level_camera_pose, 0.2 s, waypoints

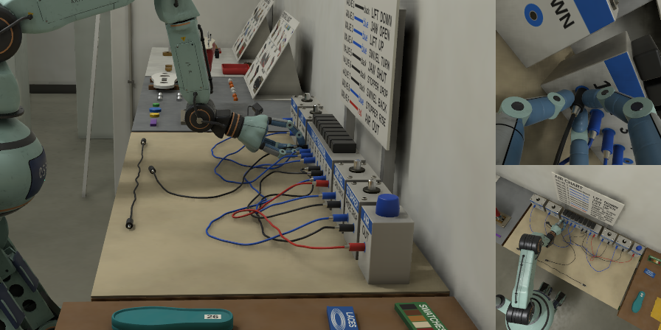R 132 512 1948, 94 32 6, 22 -48 -85, 10, tips 0 -13 146, 12 6 145, -10 7 146. Base. Camera 1344, 1 28 96, 100 -2 0
R533628737594532506522452415010t500500500i500500500m500500500 B500500500

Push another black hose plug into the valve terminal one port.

R528627737594533507523452415022t500495501i504503502m494503501
